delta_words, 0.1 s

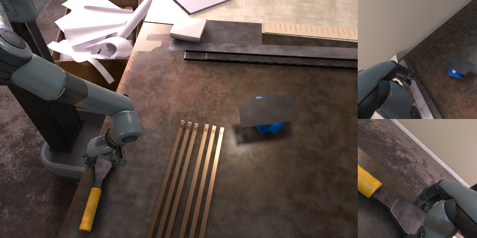R -253 852 452, 0 100 0, -100 0 9, 50, tips 17 14 124, 27 81 125, 6 81 124, -16 81 121. L 10 365 880, 0 100 0, -99 0 17, 96, tips 17 13 122, 29 -106 123, 6 -107 125, -18 -107 121. Camera 868, 0 80 60, 100 1 0

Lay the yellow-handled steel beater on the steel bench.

R right 2 up 12 away 4 tipaway 0 close 15t503532492i498481497m500489498r500495499 L right 0
